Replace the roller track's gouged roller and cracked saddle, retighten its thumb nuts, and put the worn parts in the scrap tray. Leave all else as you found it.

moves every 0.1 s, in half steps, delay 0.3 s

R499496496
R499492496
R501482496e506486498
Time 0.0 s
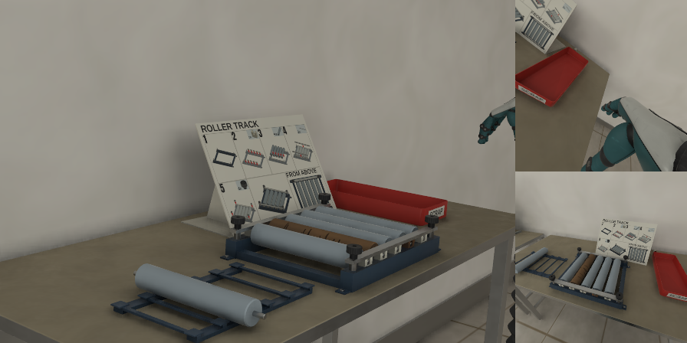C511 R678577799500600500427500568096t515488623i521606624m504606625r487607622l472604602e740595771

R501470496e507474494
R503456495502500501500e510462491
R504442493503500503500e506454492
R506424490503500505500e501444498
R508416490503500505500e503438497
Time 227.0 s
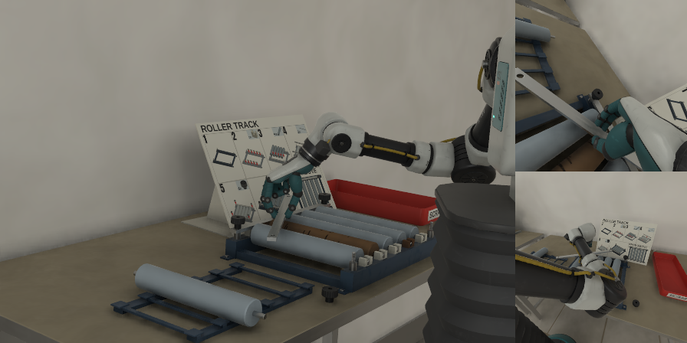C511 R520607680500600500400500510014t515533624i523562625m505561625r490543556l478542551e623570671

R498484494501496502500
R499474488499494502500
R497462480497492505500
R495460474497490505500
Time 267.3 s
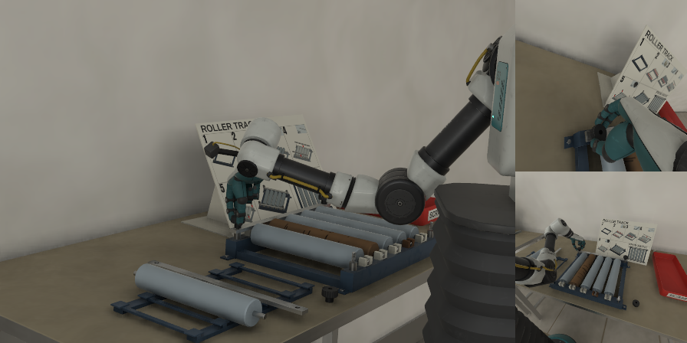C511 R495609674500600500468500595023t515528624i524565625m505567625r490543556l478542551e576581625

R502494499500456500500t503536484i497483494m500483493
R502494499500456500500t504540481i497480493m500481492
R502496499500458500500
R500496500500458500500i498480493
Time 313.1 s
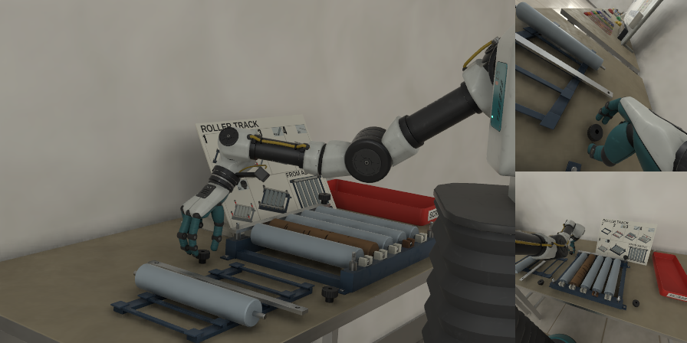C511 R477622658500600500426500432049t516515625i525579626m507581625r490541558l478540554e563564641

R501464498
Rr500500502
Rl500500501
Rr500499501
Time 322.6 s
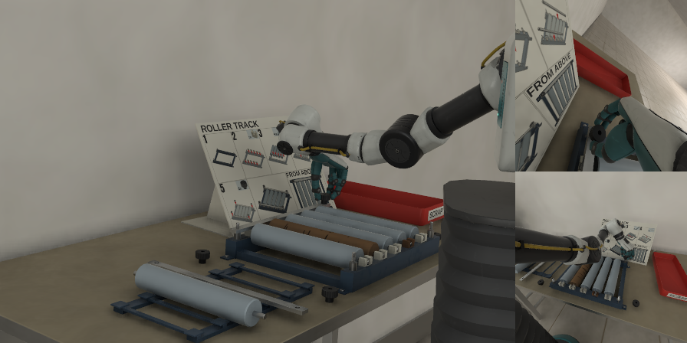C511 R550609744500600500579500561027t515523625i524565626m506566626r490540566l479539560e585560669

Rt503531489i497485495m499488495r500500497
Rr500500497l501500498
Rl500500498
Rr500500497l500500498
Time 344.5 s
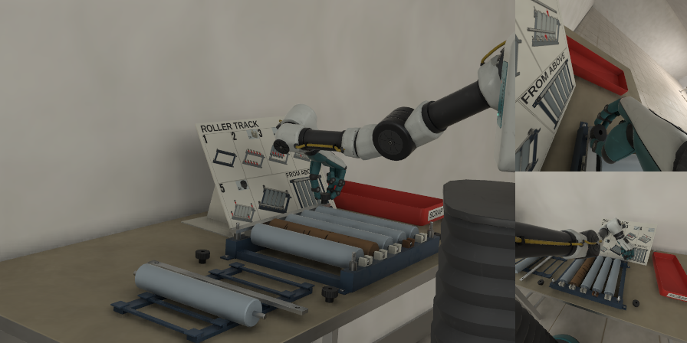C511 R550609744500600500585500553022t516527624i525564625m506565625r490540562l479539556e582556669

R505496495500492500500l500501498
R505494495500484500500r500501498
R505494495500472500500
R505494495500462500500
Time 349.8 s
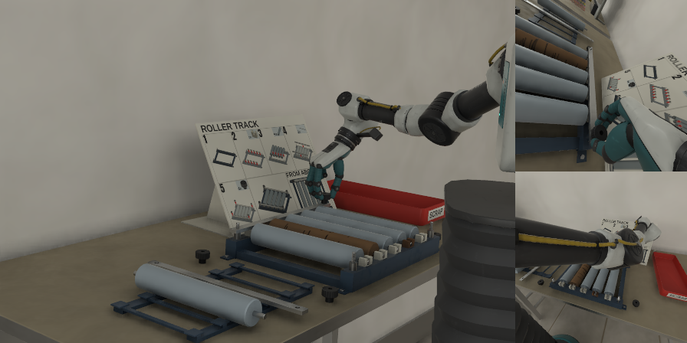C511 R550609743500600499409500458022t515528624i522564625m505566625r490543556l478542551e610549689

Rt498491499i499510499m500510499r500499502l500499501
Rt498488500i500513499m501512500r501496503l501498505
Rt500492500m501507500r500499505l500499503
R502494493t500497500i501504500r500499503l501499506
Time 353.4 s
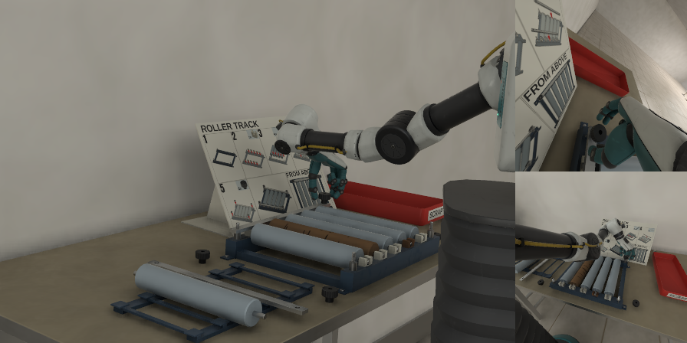C511 R550609744500600500584500555047t515516624i524578625m506578625r490540566l479539559e583557669

Rt500505500i500495500m500495500
hold
Ri500495500m501495500
Rt500503500i500495500m501495500
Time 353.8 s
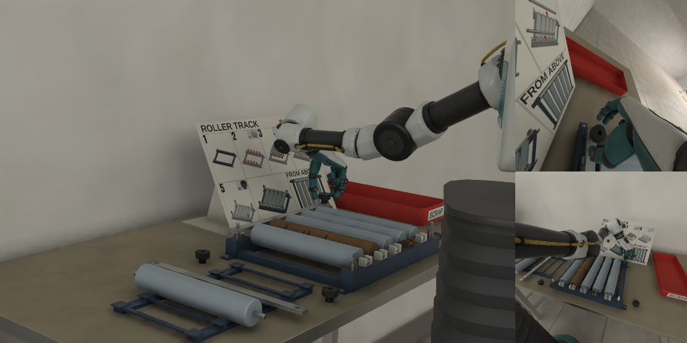C511 R550609744500600500584500554047t515516624i524578625m506578625r490540566l479539559e582556669

Rt500503500i500495500m500495500
Rt500503500i500495500m500495500
Rt500503500i500495500m500495500
Rt500503500i500495500m500495500
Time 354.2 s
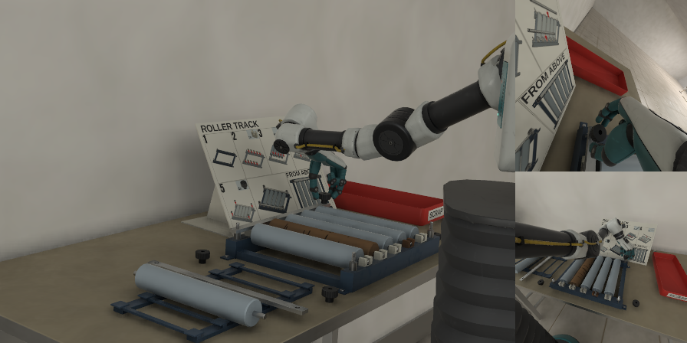C511 R550609744500600500584500554034t515521624i524571625m507571625r490540566l479539559e582556669

Rt500503500i500495500m500499500
Ri500498500m500498499
Rt502518495i498491497m499490496r500500498l500501499
Rt503533488i497484494m499483493r500500497l501500497
Rt504539483i497480492m499480491r500500497l501501497
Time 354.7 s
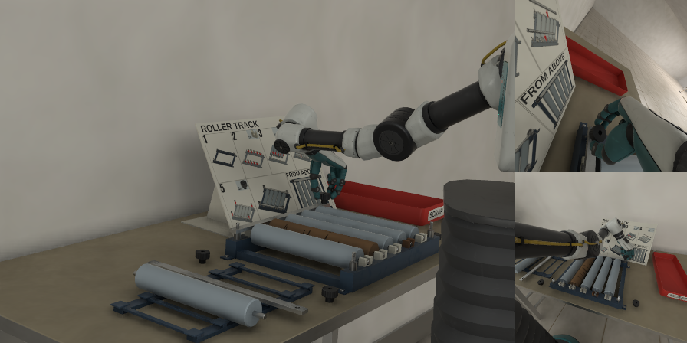C511 R550609744500600500584500554027t515524624i524565626m506566626r490540566l479539559e582556669

Rr500500497
Rt505539483i497479492m499479491r500500497l500500498
Rr500500497l500500498
Rr500500497l500500498
hold
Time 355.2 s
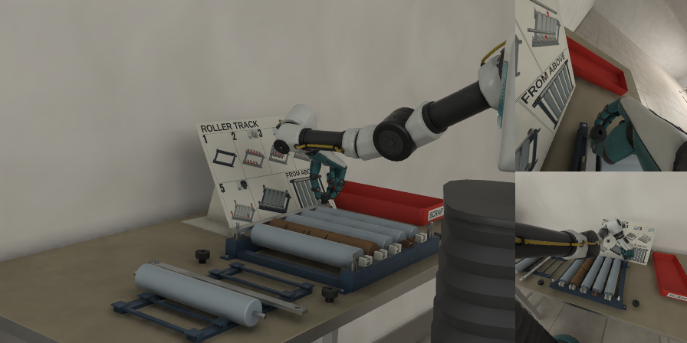C511 R550609744500600500584500554022t515527624i524564625m506565625r490540562l479540556e582556669

R503496495500494500500r500501497l500501498
R503496495500486500500
R503494495500474500500
R503494497500464500500r499501499l500501498
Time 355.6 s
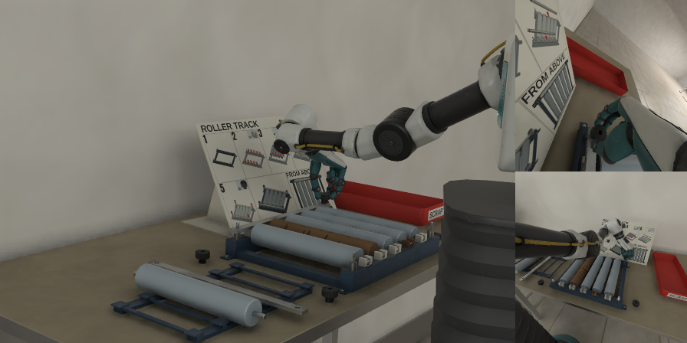C511 R550609744500600500584500554022t515527624i524563625m504564625r490540559l479540554e582556669

R503496497500458500500
R503494497500456500500t502539482m501481490r500501499
R503494497500456500500
R503494497500458500500
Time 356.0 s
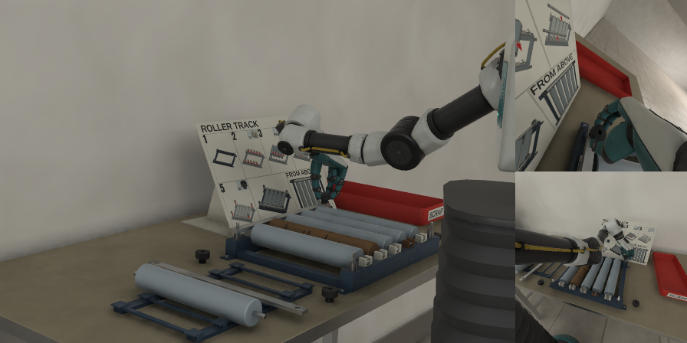C511 R550609744500600500575500566021t517527624i524564625m504563625r490541557l478541552e587562669

R501494498501458502500t501538483r500501499
R501496496501458502500
R503496495500456500500
R503496497500456500500t500539483m501482491
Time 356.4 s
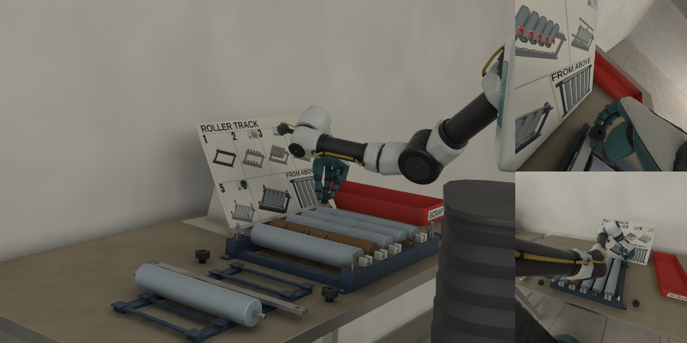C511 R550609744501600500554500584021t517527624i524564625m504563625r490542556l478542551e597569669

R503496497500456500500
R503496497500458500500
R503496497500458500500
R503496497500458500500
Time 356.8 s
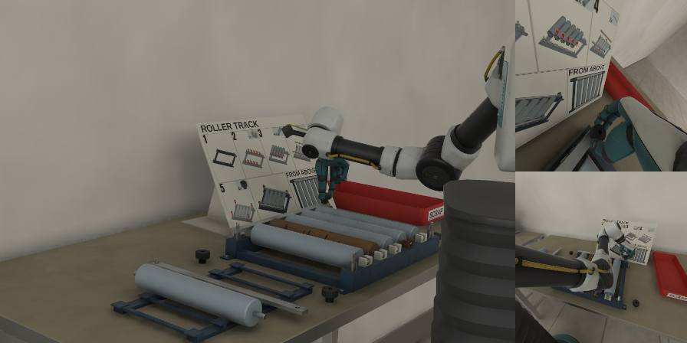C511 R550609744500600500528500596021t517527624i524564625m504563625r490543556l478542551e608572671

R503496497500456500500
R503496497500456500500
R503496497498456501500
R503496497498458501500
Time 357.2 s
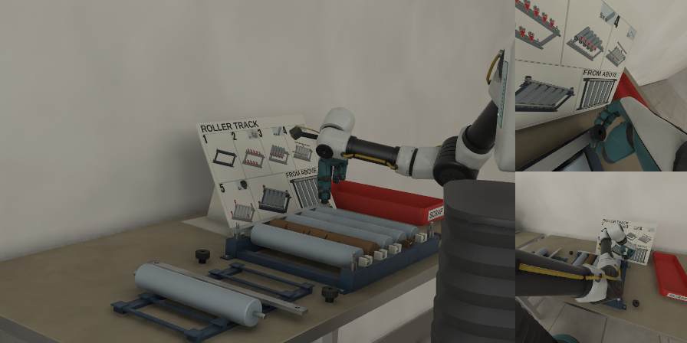C511 R550609744500600500500500600022t515527624i524564625m505564625r490543556l478542551e617572674

R504496499500458500500
R503496497500458500500
R504496499500456500500
R504496499498456501500
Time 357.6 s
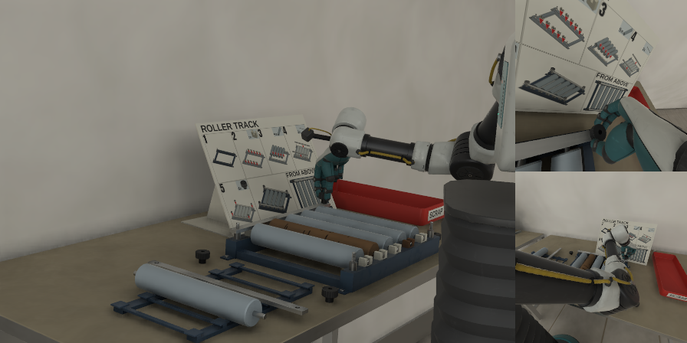C511 R550609744500600500471500596022t515527624i524564625m505564625r490543556l478542551e627569679

R504496499499458502500
R504496499500458500500
R504496499500458500500
R504496499500458500500
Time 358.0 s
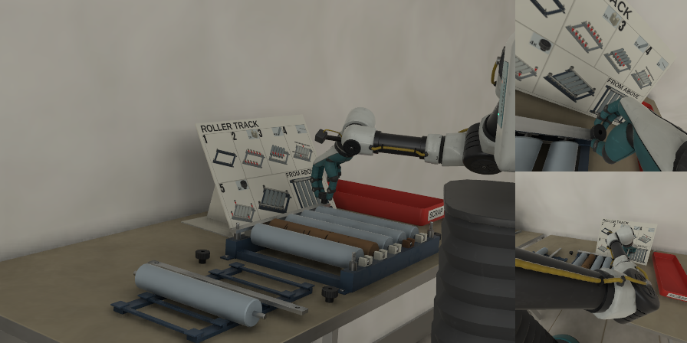C511 R550609744501600500445500584022t515527624i524564625m505565625r490543556l478542551e634563683

R504496499498458501500
R504496499500458500500
R502496499500456500500t502537483i496478491m500479490
R502496499500456500500
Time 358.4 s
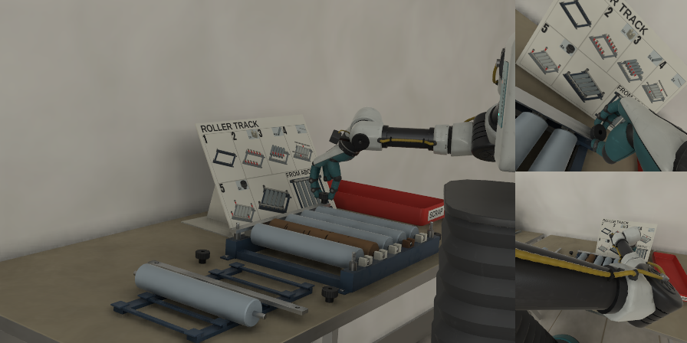C511 R550609744500600500424500565022t514527624i524564625m505565625r490543556l478542551e639557687

R504496499498458501500
R504496501500458500500
R502496501500458500500
R502496501500456500500
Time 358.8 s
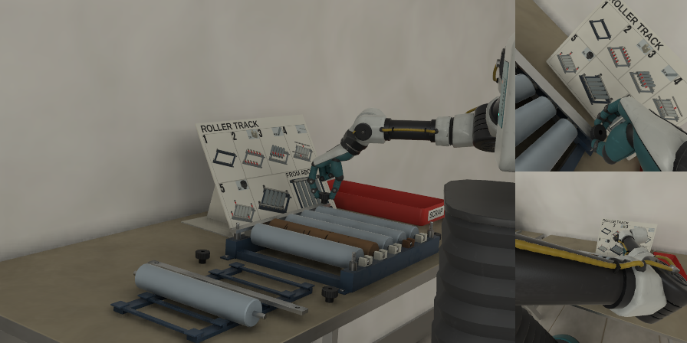C511 R550609744500600501409500541022t513527624i524564625m505565625r490543556l478542551e639552689

R502496501499456498500
R502496501499456498500
R502496501500458500500
R502494501500458500500t504538483
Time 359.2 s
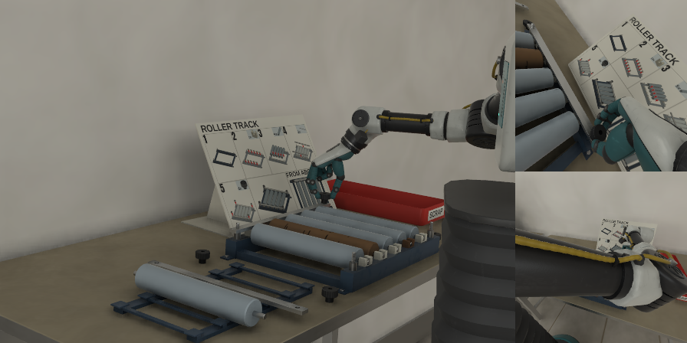C511 R550609744500600500401500514022t513527624i524564625m505565625r490543556l478542551e635551690

R502496501500458500500
R502496501499458498500
R502496499500464500500
R502496499502472499500
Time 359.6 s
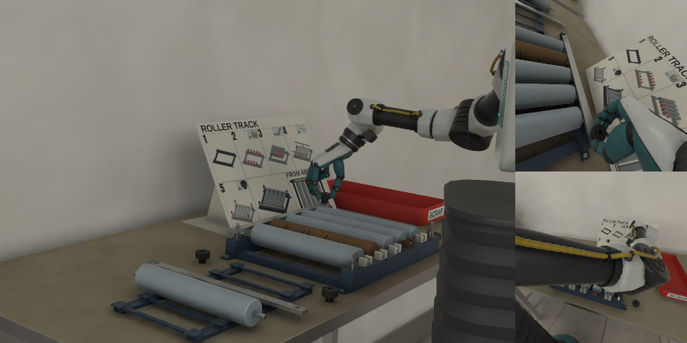C511 R550609744500600500401500485021t513527624i524564625m505565625r490543556l478542551e626552690

R502496499502482499500
hold
hold
hold
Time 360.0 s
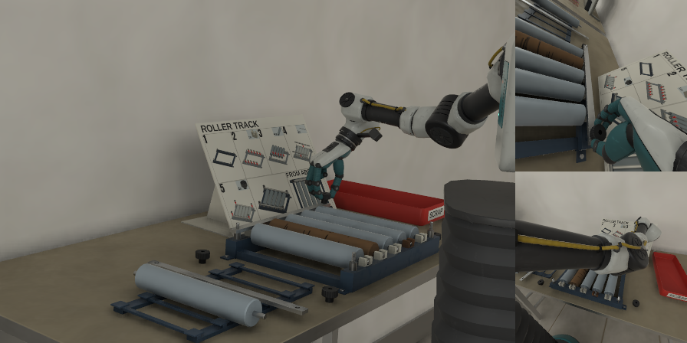C511 R550609744499600500408499462021t514527624i524564625m505564625r490543556l478542551e613550689

Rt501524492i497486495m500488495
Rt500504499i500498499m500498499
Rt500498500i500502500m500502500
Rt500496500i500503500m500503500
Rt499493500i499507500m500507500r500499502l500499501
Rt500489500i499513500m501513500
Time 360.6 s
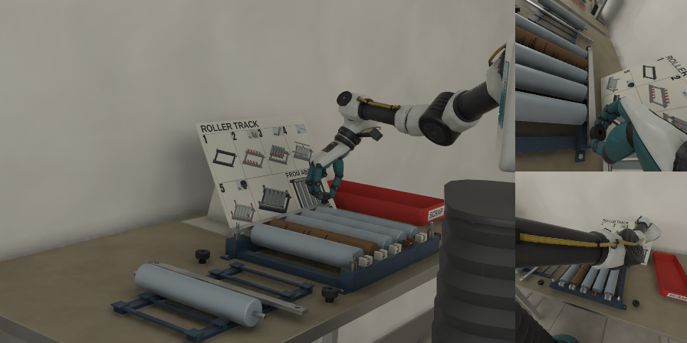C511 R550609744499600500409500458023t515527624i524565625m505565625r490543556l478542551e610549689

Rt500492500i499513499m501510500r500499505l500499504
R502494493t500496500i500506500m501505500r500499504l500499504
Ri500499500r500499507l501499506
hold
